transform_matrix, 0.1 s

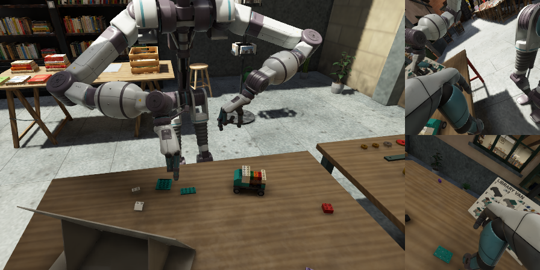R 602 -179 151, 1 6 -100, 99 -11 0, 47, tips 21 13 150, 21 105 152, 9 55 92. L 343 146 146, 0 0 -100, -5 100 0, 50, tips 21 -10 153, 21 -106 154, 9 -54 93. Base. Camera 1313 -267 723, -83 23 -52, 27 96 -1
right matrix: 0.114 0.993 0.006 0.602 0.991 -0.115 0.062 -0.179 0.063 -0.001 -0.998 0.151; gripper: 0.047; thumb: 0.021 0.013 0.150; index: 0.021 0.105 0.152; middle: 0.009 0.055 0.092
left matrix: -0.999 -0.049 0.003 0.343 -0.049 0.999 0.004 0.146 -0.004 0.004 -1.000 0.146; gripper: 0.050; thumb: 0.021 -0.010 0.153; index: 0.021 -0.106 0.154; middle: 0.009 -0.054 0.093
base: 0.000 0.000 0.000

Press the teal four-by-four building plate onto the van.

right matrix: 0.114 0.993 0.006 0.602 0.991 -0.114 0.062 -0.178 0.063 -0.001 -0.998 0.151; gripper: 0.074; thumb: 0.024 -0.007 0.153; index: 0.021 0.126 0.153; middle: 0.009 0.055 0.093
left matrix: -0.999 -0.049 0.003 0.344 -0.049 0.999 0.004 0.146 -0.003 0.004 -1.000 0.146
